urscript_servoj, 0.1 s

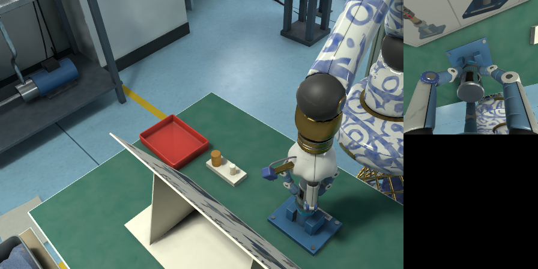R joints -19 22 6 102 -3 57 149, 472 176 953, 0 0 -100, -55 -83 0, 38, tips 0 -26 147, 23 14 147, -24 14 147. Torso joints 493. Camera 823 553 1616, -26 -67 -69, -89 44 -10
servoj([-0.3230, 0.3820, 0.1015, 1.7740, -0.0458, 0.9909, 2.6005])
rq_move(188)
set_thumb([0.000, -0.026, 0.147])
set_index([0.023, 0.014, 0.147])
set_middle([-0.024, 0.014, 0.147])
set_torso([0.493])

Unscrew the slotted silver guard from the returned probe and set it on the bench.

servoj([-0.3218, 0.3826, 0.1022, 1.7739, -0.0452, 0.9903, 2.5981])
rq_move(216)
set_thumb([0.000, -0.021, 0.145])
set_index([0.017, 0.010, 0.145])
set_middle([-0.017, 0.010, 0.144])
